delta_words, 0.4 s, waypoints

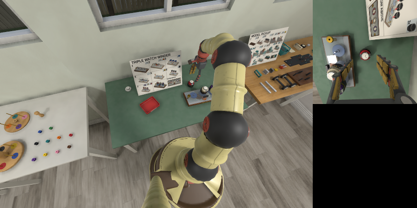R 317 754 666, 1 100 0, -23 0 97, 81. Base. Camera 887, 0 88 47, 100 0 0

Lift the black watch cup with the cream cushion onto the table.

R right 30 up 32 near 40 tipaway 0 B500500500
